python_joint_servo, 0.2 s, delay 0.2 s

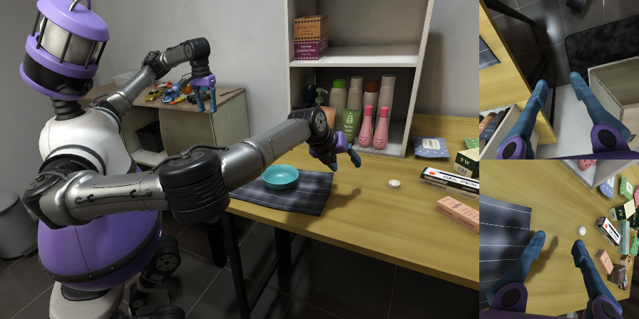R joints 105 34 -106 73 -92 48 -11, 725 -216 93, 62 20 -76, 67 -63 39, 48. L joints 118 47 -92 108 114 -101 108, 420 215 176, 0 0 -100, -70 71 0, 38. Torso joints 15. Camera 334 -808 510, 15 86 -49, 96 -24 -12
right.servo_j([1.826, 0.598, -1.856, 1.266, -1.609, 0.839, -0.193])
right.gripper.move(0.048)
left.servo_j([2.052, 0.813, -1.599, 1.880, 1.991, -1.770, 1.887])
left.gripper.move(0.038)
torso.move(0.015)

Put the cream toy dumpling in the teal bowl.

right.servo_j([1.730, 0.540, -1.871, 1.136, -1.938, 0.628, 0.524])
right.gripper.move(0.055)
